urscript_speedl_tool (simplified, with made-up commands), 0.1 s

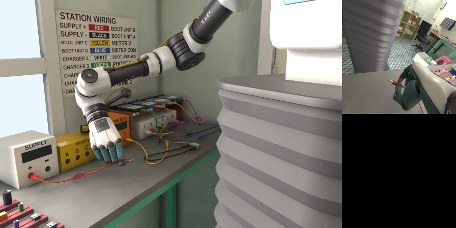R -135 312 724, 27 96 6, 33 -4 -94, 0, tips 18 35 106, 19 55 108, 7 44 64, -10 42 58, -21 41 52. Base. Camera 361, 0 23 97, 100 0 0

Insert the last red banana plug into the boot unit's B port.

speedl(in_tool([-0.031, -0.032, -0.061, 0.51, 0.31, 0.84]), a=5)
rq_move(255)
set_thumb([0.000, 0.000, 0.000])
set_index([0.000, 0.000, 0.000])
set_middle([0.000, 0.000, 0.000])
set_ring([0.000, 0.000, 0.000])
set_little([0.000, 0.000, 0.000])
set_base([0.000, 0.000, 0.00])
